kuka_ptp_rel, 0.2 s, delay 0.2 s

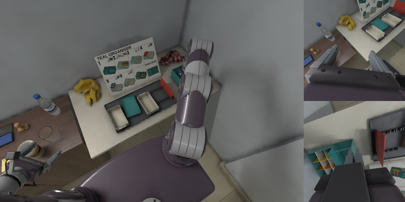R joints 43 70 3 71 0 33 142, 437 -540 130, 4 -4 -100, 8 100 -4, 10. L joints 54 12 38 128 92 51 -18, 335 272 304, 66 -42 -63, -69 -67 -27, 94. Torso joints 880. Base. Head -30 59. Camera 1 -35 920, 44 -26 -86, -50 -87 0

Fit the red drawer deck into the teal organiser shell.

R: PTP_REL {A1 -0.20, A2 -3.62, A3 2.47, A4 5.05, A5 -0.49, A6 -8.18, A7 -6.12}
